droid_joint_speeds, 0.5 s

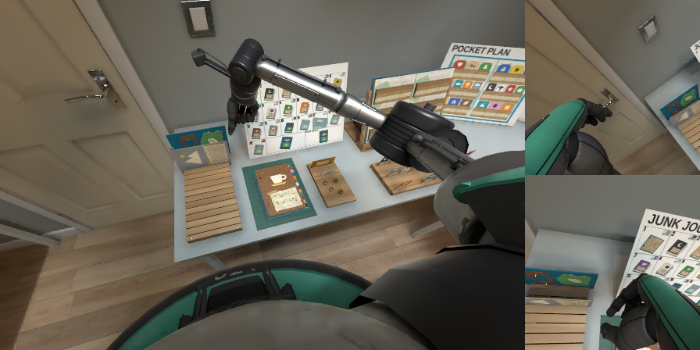R joints 63 28 -63 93 51 -87 84, 521 -38 188, -22 36 -91, 87 -36 -35, 2, tips 15 34 124, 16 60 126, 6 43 74, -10 40 66, -21 39 59. L joints 104 70 -57 115 86 -102 43, 407 274 507, 0 0 -100, -100 0 0, 96, tips 15 12 123, 21 -106 124, 4 -106 125, -13 -107 122, -28 -104 102. Torso joints 357. Base. Head -14 54. Camera 83 -18 577, 54 -14 -83, -25 -97 1

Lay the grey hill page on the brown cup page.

[0.18, -0.34, -0.36, -0.17, -0.39, 0.13, -0.20, 0.98, 0.000, 0.000, 0.000, 0.000, 0.000, 0.000, 0.000, 0.000, 0.000, 0.000, 0.000, 0.000, 0.000, 0.000, 0.000, 0.00, 0.00, 0.00, 0.00, 0.00, 0.00, 0.00, 0.00, 0.000, 0.000, 0.000, 0.000, 0.000, 0.000, 0.000, 0.000, 0.000, 0.000, 0.000, 0.000, 0.000, 0.000, 0.000, 0.000, 0.000, 0.000, 0.000, 0.00, 0.00]
